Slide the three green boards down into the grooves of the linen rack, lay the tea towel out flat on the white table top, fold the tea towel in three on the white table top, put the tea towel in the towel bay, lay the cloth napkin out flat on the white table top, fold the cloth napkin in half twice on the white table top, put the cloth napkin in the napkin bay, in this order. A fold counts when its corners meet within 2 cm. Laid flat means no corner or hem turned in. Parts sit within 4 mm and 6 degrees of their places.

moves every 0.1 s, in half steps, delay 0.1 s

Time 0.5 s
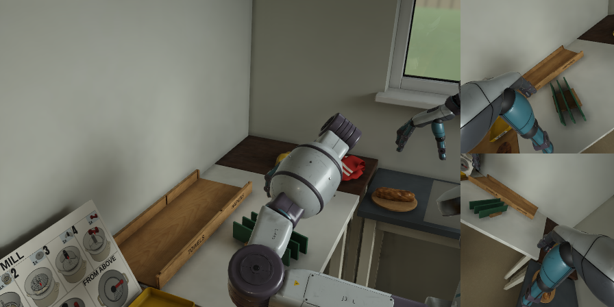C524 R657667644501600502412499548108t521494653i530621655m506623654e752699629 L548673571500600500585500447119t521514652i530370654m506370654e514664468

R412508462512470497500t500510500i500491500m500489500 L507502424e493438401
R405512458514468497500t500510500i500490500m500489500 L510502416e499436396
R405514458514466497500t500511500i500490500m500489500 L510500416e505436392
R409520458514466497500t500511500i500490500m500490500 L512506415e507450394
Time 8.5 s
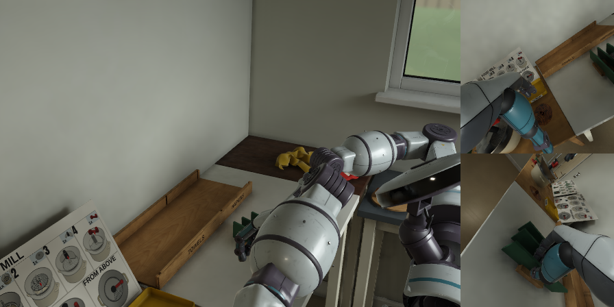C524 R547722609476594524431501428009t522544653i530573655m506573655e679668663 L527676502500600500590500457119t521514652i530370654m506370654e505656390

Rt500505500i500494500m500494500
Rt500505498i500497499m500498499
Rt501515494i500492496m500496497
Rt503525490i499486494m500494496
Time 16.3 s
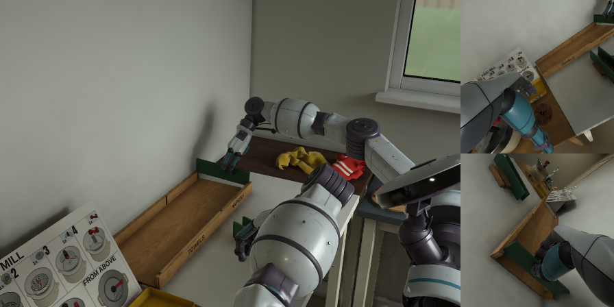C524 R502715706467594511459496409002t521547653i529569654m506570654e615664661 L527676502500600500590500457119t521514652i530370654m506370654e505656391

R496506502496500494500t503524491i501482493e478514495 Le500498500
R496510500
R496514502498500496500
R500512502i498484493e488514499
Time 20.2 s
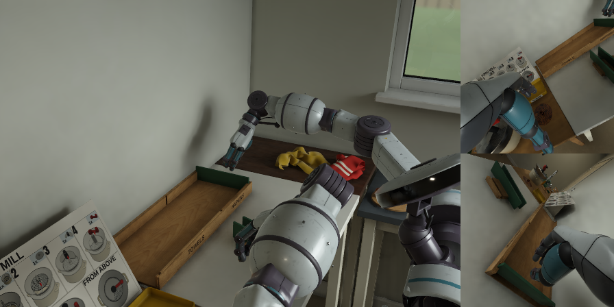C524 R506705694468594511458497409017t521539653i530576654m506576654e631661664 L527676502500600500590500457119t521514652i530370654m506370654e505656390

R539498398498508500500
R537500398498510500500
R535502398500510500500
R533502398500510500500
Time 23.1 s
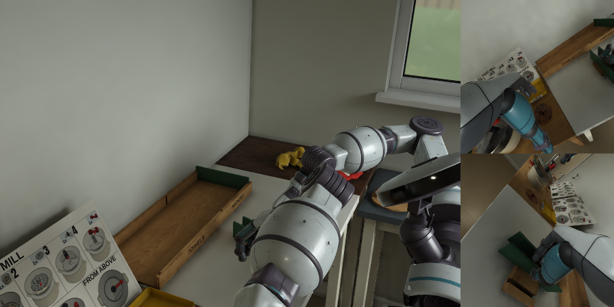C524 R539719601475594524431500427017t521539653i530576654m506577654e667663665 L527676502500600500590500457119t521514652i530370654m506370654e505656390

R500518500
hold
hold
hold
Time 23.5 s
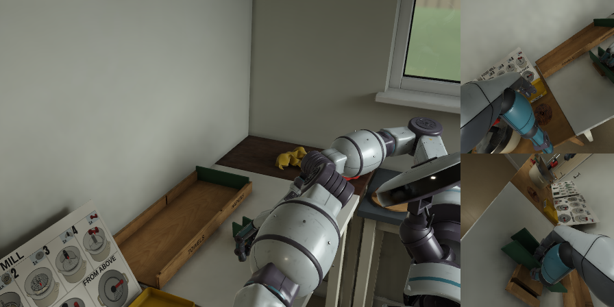C524 R539722601475594523431500427017t521539653i530576654m506576654e667664665 L527676502500600500590500457119t521514652i530370654m506370654e505656390

hold
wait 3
Rt500502500i500498500m500498500
Rt500504500i500496500m500495500
Rt500504500i500496500
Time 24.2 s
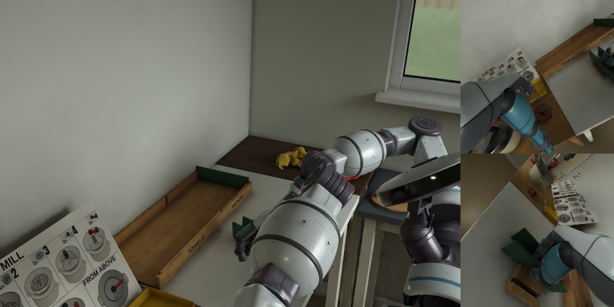C524 R539722601475594524431500427016t522539653i530576654m506576654e667664665 L527676502500600500590500457119t521514652i530370654m506370654e505656390

Rt500504500i500496500m500495500
Rt500504500i500496500m500495500
Ri500496500m500495500
Rt500499500i500495500m500501500
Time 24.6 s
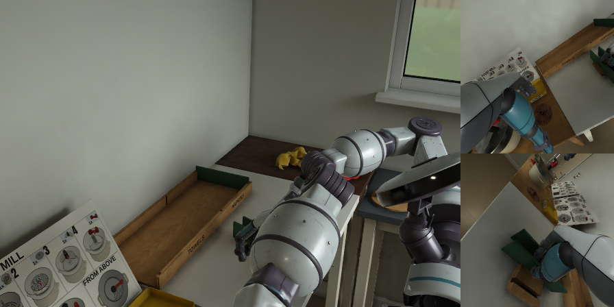C524 R539722601475594524431500427006t522544653i530571655m506570655e667663665 L527676502500600500590500457119t521514652i530370654m506370654e505656390

Rt500506498i500497499m500498499
R500502500t501517494i499491496m500494497
Rt503526490i499486493m501491496
Rt503526490i499484493m501491496
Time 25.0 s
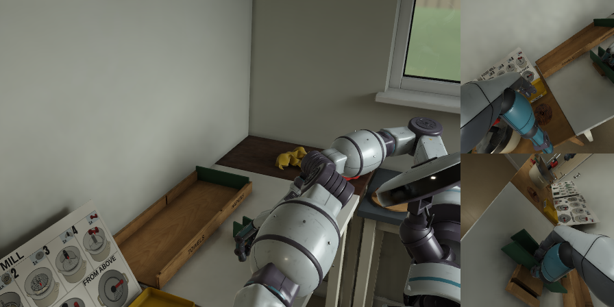C524 R539722601475594524431500427004t521545653i530569654m506569655e667663665 L527676502500600500590500457119t521514652i530370654m506370654e505656390

hold
hold
R500484500
R498468500
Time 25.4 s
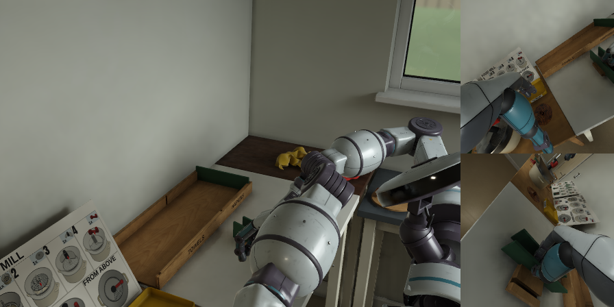C524 R539722601475594523431500427002t521546652i529568654m506569654e667664665 L527676502500600500590500457119t521514652i530370654m506370654e505656390

R498444506
R493428514e502484496
R484426531
R471438548500498500500
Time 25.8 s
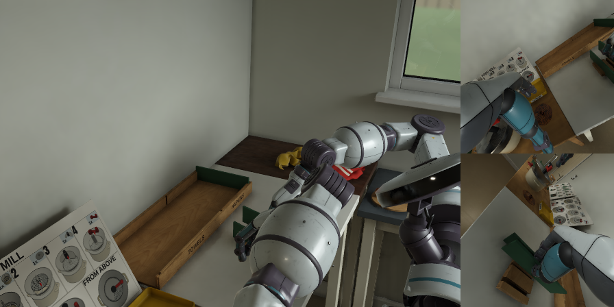C524 R538709604475594523432500427002t521546652i529569654m506569655e667660664 L527676502500600500590500457119t521514652i530370654m506370654e505657391

R454464563500492500500
R441488566500486500500
R433500566500484500500e454494505
R429500565500484502500
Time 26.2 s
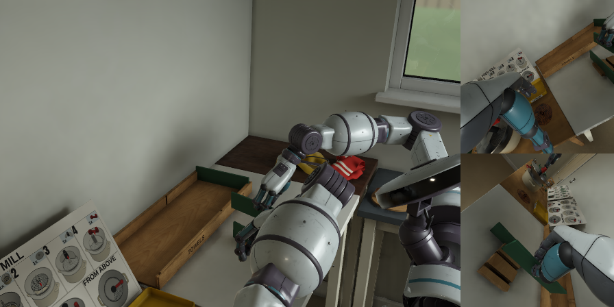C524 R529704615474594521437500423002t521546652i529569654m506569655e664658664 L527676502500600500590500457119t521514652i530370654m506370654e505656391

R430502563500486502500
R428502561500488502500
R428502559500488502500
R426500559500488502500
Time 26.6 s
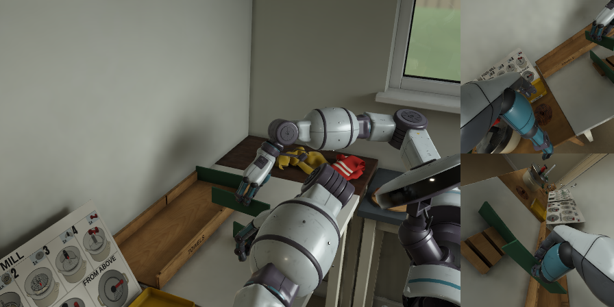C524 R512705629471594517446498416002t521546652i529569654m506569655e649656664 L527676502500600500590500457119t521514652i530370654m506370654e505656391

R424500557502488502500e428502499
R422500555502488502500
R422502553502486502500
R422504555500486502500
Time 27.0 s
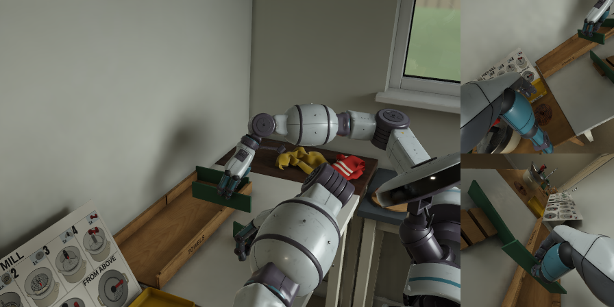C524 R498705638469594514453498412002t521546652i529569654m506569655e637656664 L527676502500600500590500457119t521514652i530370654m506370654e505656390

R420504553500490502500
R424510551502492502500
R433518542
R446524534
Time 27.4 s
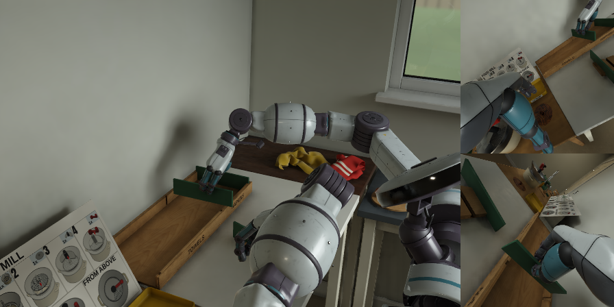C524 R481707649467594511460497408002t521546652i529569654m506569655e616658660 L526676502500600500590500457119t521514652i530370654m506370654e505656390

R460524525
R475518516
R487508507
hold
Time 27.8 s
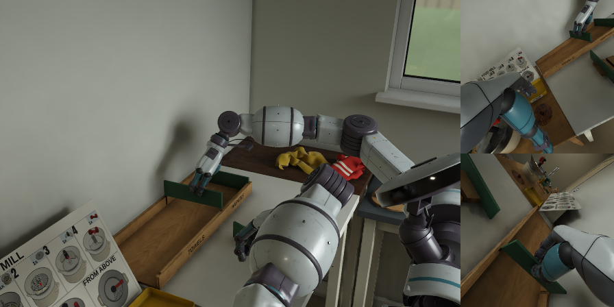C524 R475711653467594512460497408002t521546652i529569654m506569655e610660658 L526676502500600500590500457119t521514652i530370654m506370654e505656390

R500498500500500500500
hold
Rt503524491i500485494m500490495
hold
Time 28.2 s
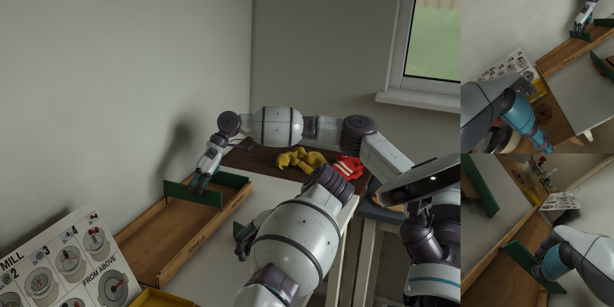C524 R475711653467594512460497408002t521546652i529569654m506569654e609660658 L527676502500600500590500457119t521514652i530370654m506370654e505656390

hold
R500504498502500500500
R500508498504500500500
R500510496506502502500
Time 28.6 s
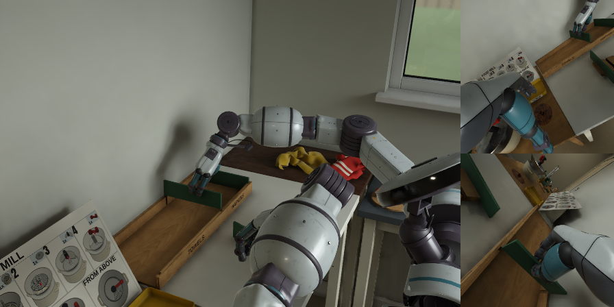C524 R475711653467594513460498408002t521546653i529569654m505569654e609660658 L527676502500600500590500457119t521514652i530370654m506370654e505656390

R500508498
hold
hold
hold
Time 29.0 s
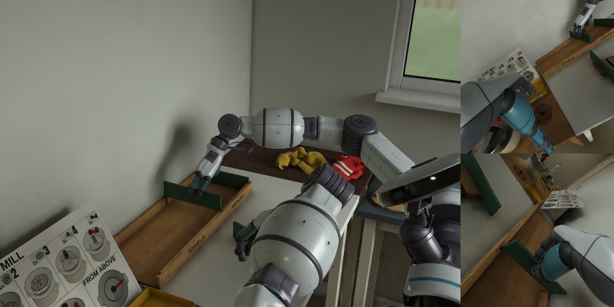C524 R475713653466593515459500409002t521546653i529569654m505569654e610660659 L527676502500600500590500457119t521514652i530370654m506370654e505656390

R500502500500498498500
R502502500500496496500
R502504500
R500504500
R500506500
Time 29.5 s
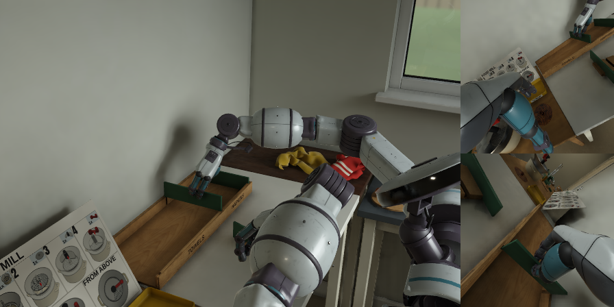C524 R475713653468593514461500408002t522546653i529569654m505569654e609660658 L526676502500600500590500457119t521514652i530370654m506370654e505656390

R500508500
R500510500
R500512500
hold
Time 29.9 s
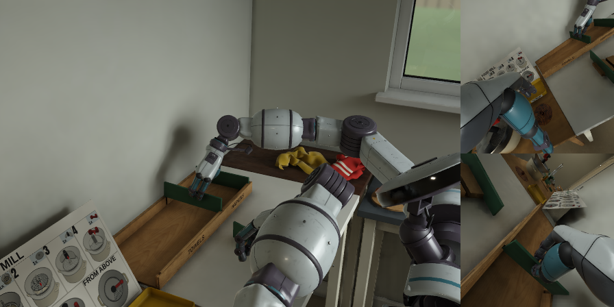C524 R475715653467593514461500408002t522546653i529569654m505568654e609661658 L527676502500600500590500457119t521514652i530370654m506370654e505656390

hold
hold
hold
R502498498
R504498498
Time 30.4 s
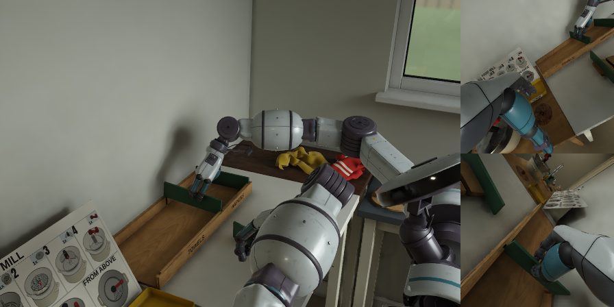C524 R475716653467593515461501408002t522546653i529569654m505568654e610661658 L527676502500600500590500457119t521514652i530370654m506370654e505656390

R504500498
R502502498
R500506500498500498500
R498510500
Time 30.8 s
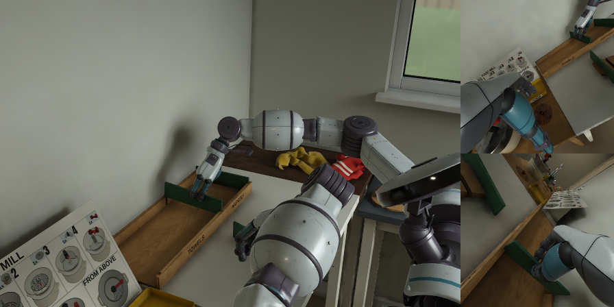C524 R476716653467593514461500408002t522546653i529569654m505568654e610661659 L527676502500600500590500457119t521514652i530370654m506370654e505656390

R498512502
R498508502500500498500
hold
hold
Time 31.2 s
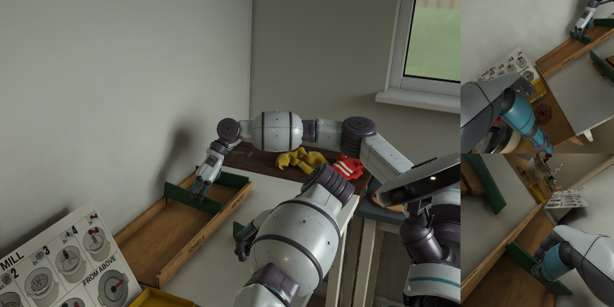C524 R475717653468594514461501408002t522546653i529569654m505568654e610662659 L527676502500600500590500457119t521514652i530370654m506370654e505656390

hold
R500496500498502498500
R500492500
R500488500498500498500
R500486500
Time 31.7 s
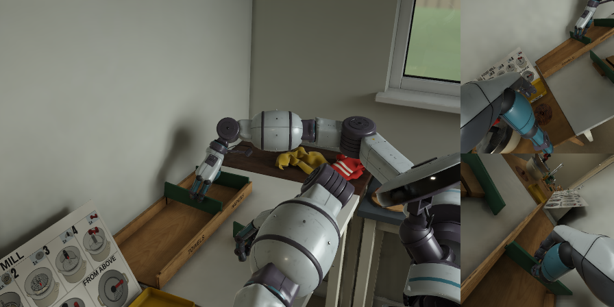C524 R475716653469594514460500408002t522546653i529569654m505568654e609661658 L527676502500600500590500457119t521514652i530370654m506370654e505656390

R498486500498500496500
R498490500
hold
hold
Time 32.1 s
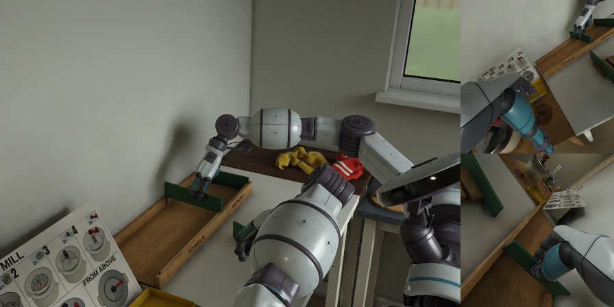C524 R475714653470595513461500408002t522546653i529569654m505568654e608660658 L527676502500600500590500457119t521514652i530370654m506370654e505656390

R502498500
hold
Rt502524491i500484493m501491496
hold
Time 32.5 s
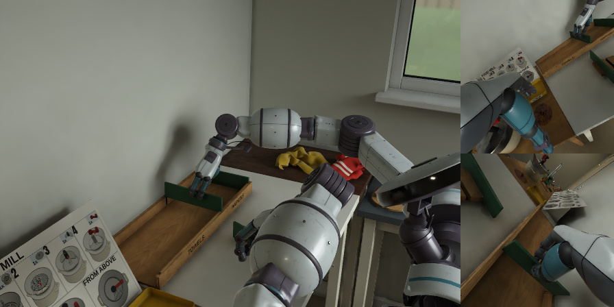C524 R475714653471595513461500408002t522546653i529569654m505568654e608660658 L527676502500600500590500457119t521514652i530370654m506370654e505656390

hold
R500502500
R500504500
R500508500
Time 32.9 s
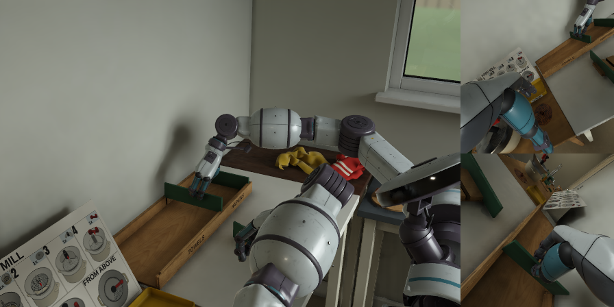C524 R475714653470595513460500408002t522546653i531568654m506568654e608660658 L526676502500600500590500457119t521514652i530370654m506370654e505656390

R500510500
R500514500
R500514500
hold
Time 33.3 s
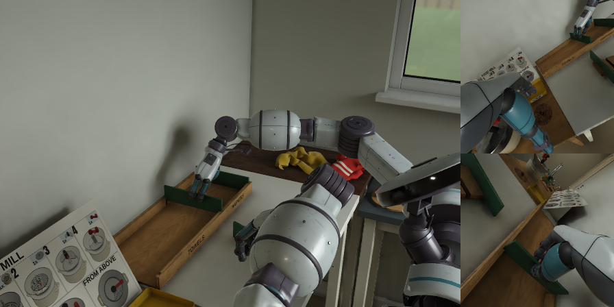C524 R475717653471595513460500408002t522546653i531568654m506568654e608661658 L527676502500600500590500457119t521514652i530370654m506370654e505656390

R500502500
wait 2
R500504500
R500508500
R500516502500498500500
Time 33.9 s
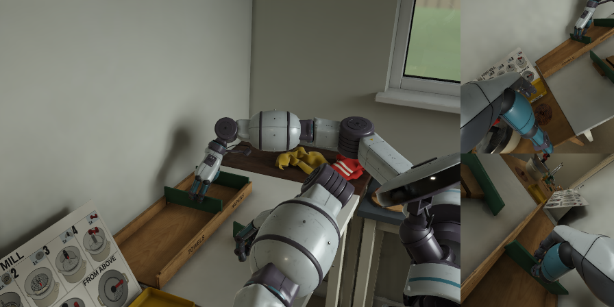C524 R475718653471595513460500408002t522546653i531568654m506568654e608662658 L527676502500600500590500457119t521514652i530370654m506370654e505656390

R498520502
R498520500
R498516500
R500512500
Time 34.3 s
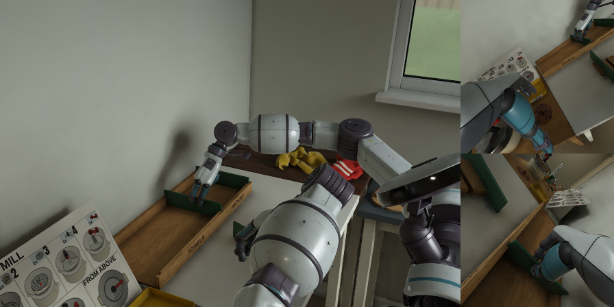C524 R475722653471595513461500408002t522546653i531568654m506568654e607664658 L526676502500600500590500457119t521514652i530370654m506370654e505656390

R500510500
hold
hold
hold
R500508500t501512496i499492497m500495498
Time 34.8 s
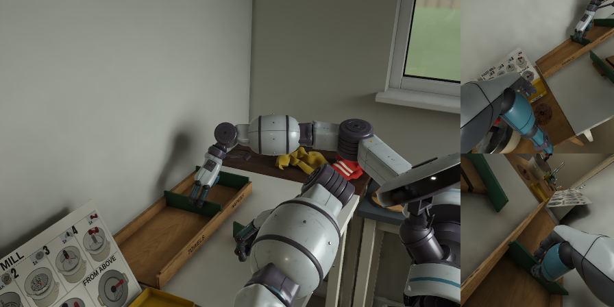C524 R475722653470595513461500408002t522546653i531568654m506568654e607664658 L527676502500600500590500457119t521514652i530370654m506370654e505656390

R500506500t500499500i500499500m500499500
Ri500501500m500501500
hold
Rt500501500i500501500m500502500
Rt500500499i500501500
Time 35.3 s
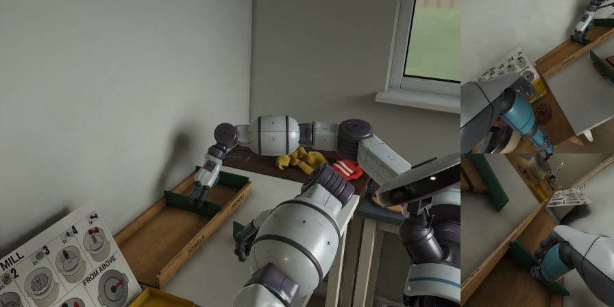C524 R475723653470595513461500408006t521543653i530570654m506570655e607664658 L527676502500600500590500457119t521514652i530370654m506370654e505656390

Rt500496500i500505500m500505500
Rt500493500i500508500m500507500
Ri500506500
Rt500498500
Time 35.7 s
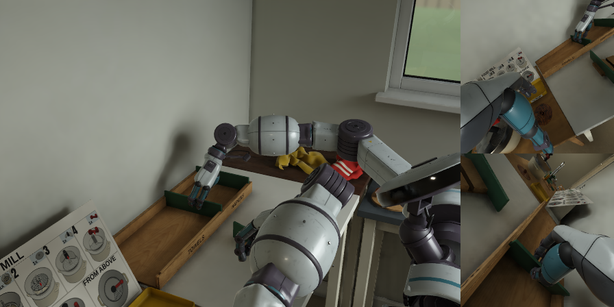C524 R475723653470595513461500408017t521539653i531576654m506576655e607664658 L527676502500600500590500457119t521514652i530370654m506370654e505656390

R498490500i499500500
R498474500
R502448496
R511426491
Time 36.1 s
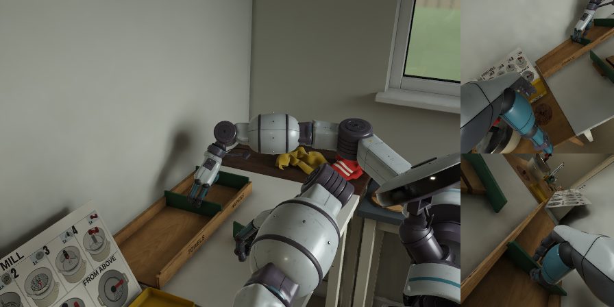C524 R475718653470595513461500408019t521538653i530577654m506577655e607662658 L526676502500600500590500457119t521514652i530370654m506370654e505656390

R524418472
R544430447
R561454428500502502500
R569476420502508504500
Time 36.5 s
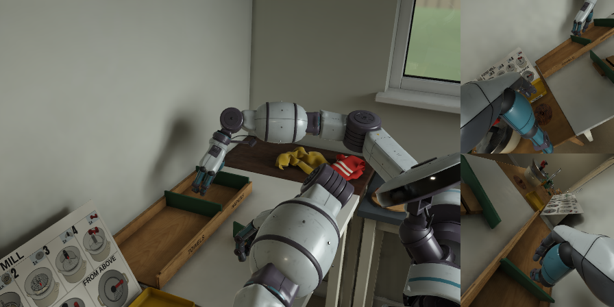C524 R481705645470595513461500408019t521538653i530577654m506577655e612656658 L526676502500600500590500457119t521514652i530370654m506370654e505656390

R574492417502512504500
R574500415504514506500
R576504415504514506500e585496512
R576504415503516508500
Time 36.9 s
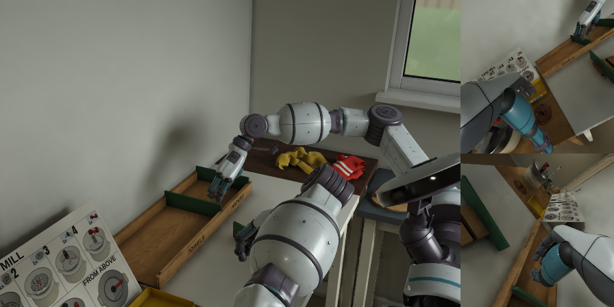C524 R495703629468593519453501412019t521538653i530577654m506577655e630652662 L527676502501600500590500457119t521514652i530370654m506370654e505656390

R576504415502516506500
R576500415504514506500
R576502417504514506500
R576504417503516508500e554498498
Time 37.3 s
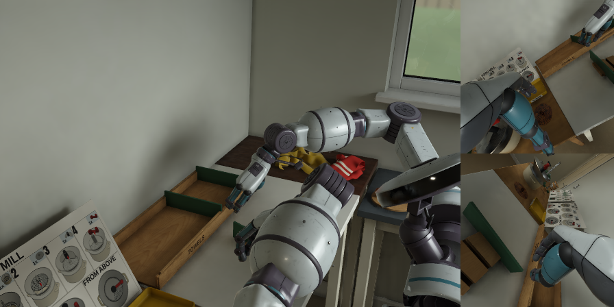C524 R511703613465590526443502418019t521538653i530577654m506577655e645650663 L527676502501600500590500457119t521514652i530370654m506370654e505656390

R578508419503518508500
R579508421505518508500
R575520427504516506500e532506500
R568546436
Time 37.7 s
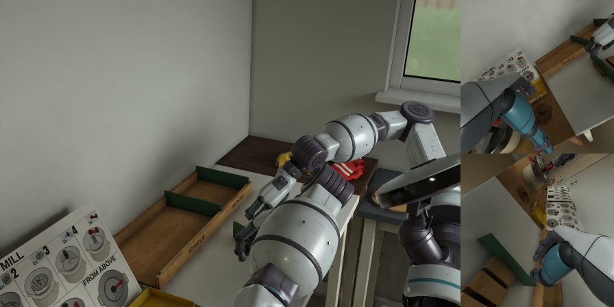C524 R527705597463587533433500426019t521538653i530577654m506577655e656649662 L527676502500600500590500457119t521514652i530370654m506370654e505656391

R549570457500504500500
R526578478
R507570492
R500554498
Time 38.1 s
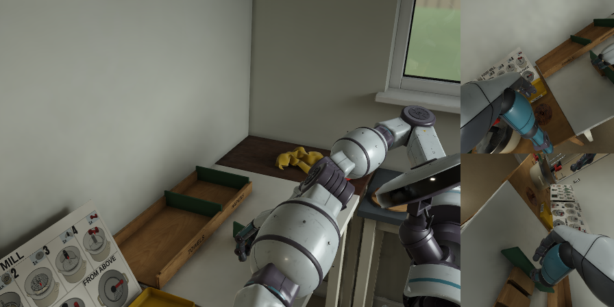C524 R535720589464586535431500428019t521538653i530577654m506577655e657654664 L527676502500600500590500457119t521514652i530370654m506370654e505656391

R500532498
R502514498
hold
hold
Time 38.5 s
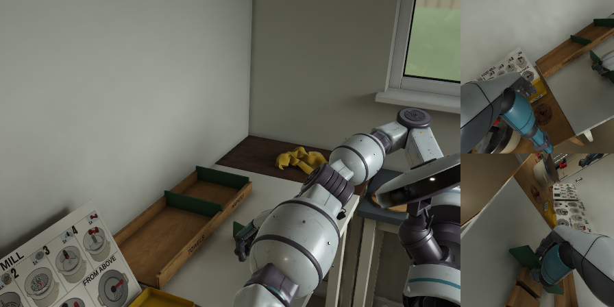C524 R536724589464586535431500428019t521538653i530577654m506577655e656655664 L527676502500600500590500457119t521514652i530370654m506370654e505656391

hold
Rt500501501m500498500
Rt500504501i500496501m500495500
Rt500505500i500496500m500495500
Rt500507500i500495500m500494500
Rt500506500i500494500m500494500
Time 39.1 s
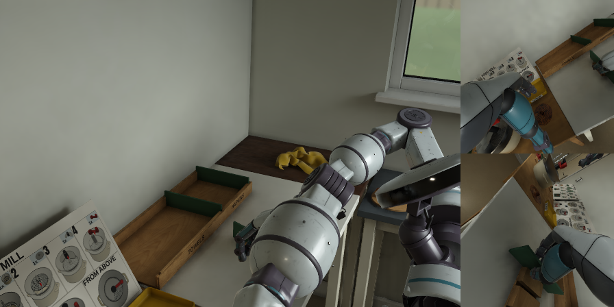C524 R536724589464587535431500428011t521542654i530574655m506572655e656655664 L527676502500600500590500457119t521514652i530370654m506370654e505656391

Rt500505500m500494500
Rt500501499i500494499m500500499
Rt500507498m500497499
Rt502518494i500491496m501494497
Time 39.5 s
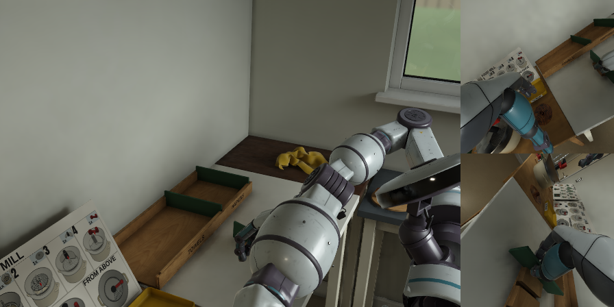C524 R536724589464587535431500428005t521544654i530569655m506569655e656655664 L527676502500600500590500457119t521514652i530370654m506370654e505656391

Rt503527490i500485494m501490496
Rt503529489i499483493m501490495
hold
hold
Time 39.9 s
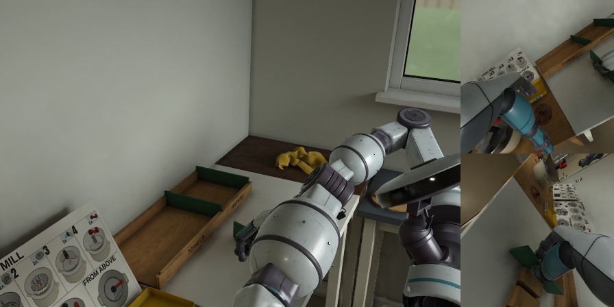C524 R535724589464587535431500428002t522546653i530568655m506569655e656655664 L527676502500600500590500457119t521514652i530370654m506370654e505656391

R500486500e504502500
R498470502
R496446504
R494432506
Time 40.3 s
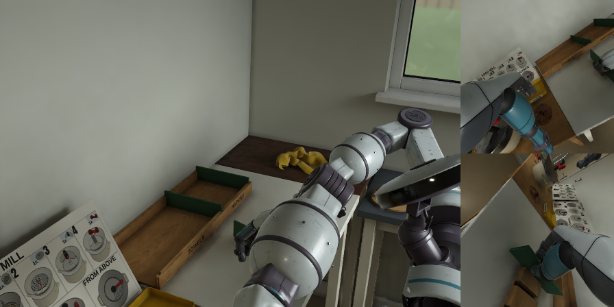C524 R535720589464587535431500427002t521546653i529569655m506569655e657654664 L526676502500600500590500457119t521514652i530370654m506370654e505656391

R487432511
R479444519
R479460521
R483472517
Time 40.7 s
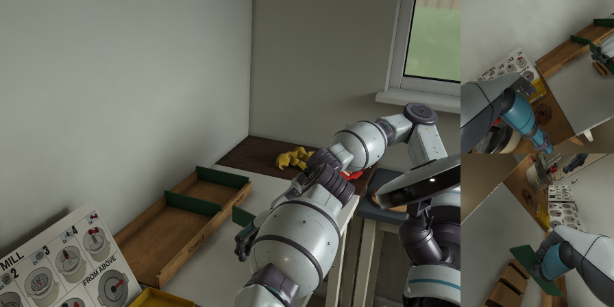C524 R533708591464587535431500428002t521547653i529569655m506569655e658650662 L527676502500600500590500457119t521514652i530370654m506370654e505656391

R491486509
hold
hold
hold
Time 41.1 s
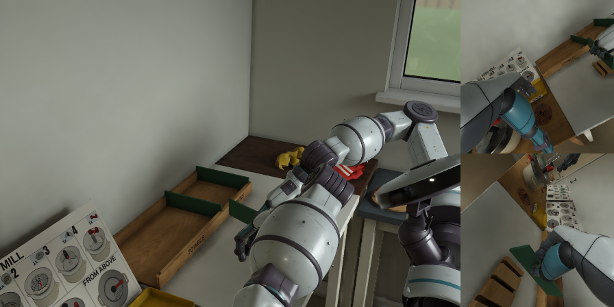C524 R531705594464587535431500428002t521547653i529569655m506569655e658648662 L527676502500600500590500457119t521514652i530370654m506370654e505656391

hold
B500500505
B500500519
R500498498 B500500537
B500500553
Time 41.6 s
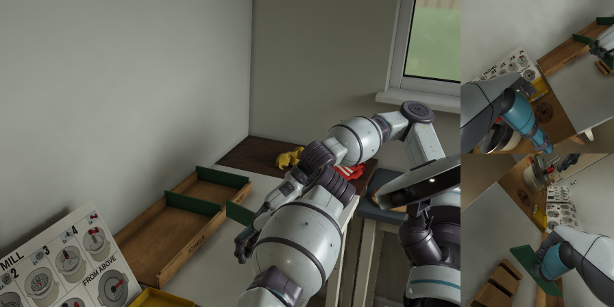C524 R528705590463587533433500425002t521547653i529569655m506569655e655649662 L526676498500600500592500460119t521514652i530370654m506370654e506656388

B500500561
B500500559
B500500547
B500500529
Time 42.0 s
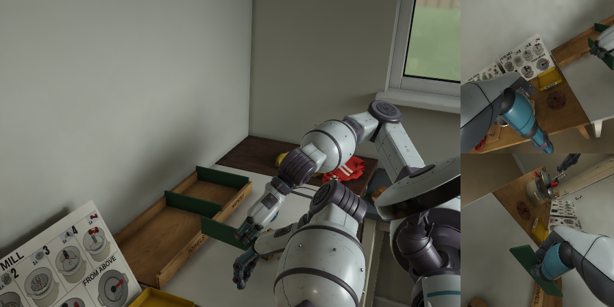C524 R513705568458587527446500416002t521547653i529569655m506569655e627648661 L526676477500600500597500475119t521514652i530370654m506370654e524656367

hold
hold
hold
hold
